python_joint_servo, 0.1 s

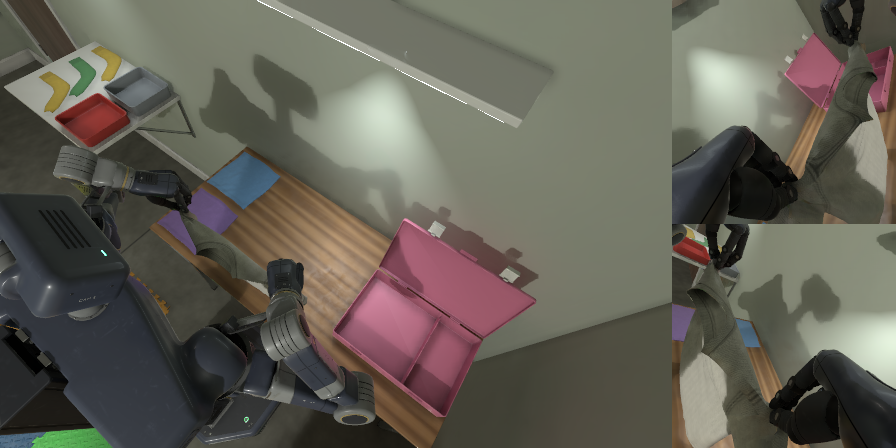R joints 64 67 -20 138 107 -106 21, 287 -171 408, 17 16 -97, 69 69 23, 0, tips 16 40 125, 22 51 126, 8 49 126, -13 47 121, -27 49 109. L joints 60 68 -18 138 105 -108 23, 288 163 409, 17 -16 -97, -69 69 -23, 0, tips 15 -39 125, 22 -51 126, 2 -48 125, -13 -47 122, -27 -49 109. Torso joints 603. Base. Camera 126 -399 1161, 43 25 -87, 59 -81 6
right.servo_j([1.114, 1.178, -0.341, 2.407, 1.870, -1.856, 0.365])
right.gripper.move(0.000)
right.move_thumb(0.016, 0.040, 0.125)
right.move_index(0.022, 0.051, 0.126)
right.move_middle(0.008, 0.049, 0.126)
right.move_ring(-0.013, 0.047, 0.121)
right.move_little(-0.027, 0.049, 0.109)
left.servo_j([1.043, 1.179, -0.320, 2.414, 1.839, -1.885, 0.410])
left.gripper.move(0.000)
left.move_thumb(0.015, -0.039, 0.125)
left.move_index(0.022, -0.051, 0.126)
left.move_middle(0.002, -0.048, 0.125)
left.move_ring(-0.013, -0.047, 0.122)
left.move_little(-0.027, -0.049, 0.109)
torso.move(0.603)
base.move(0.000, 0.000, 0.000)

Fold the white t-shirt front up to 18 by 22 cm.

right.servo_j([1.204, 1.229, -0.348, 2.426, 1.966, -1.810, 0.385])
right.move_thumb(0.020, 0.076, 0.105)
right.move_index(0.019, 0.028, 0.115)
right.move_middle(0.005, 0.039, 0.120)
left.servo_j([1.131, 1.223, -0.330, 2.438, 1.928, -1.834, 0.431])
left.gripper.move(0.001)
left.move_thumb(0.019, -0.075, 0.106)
left.move_index(0.018, -0.028, 0.115)
left.move_middle(0.005, -0.039, 0.120)
left.move_little(-0.028, -0.050, 0.109)
torso.move(0.606)
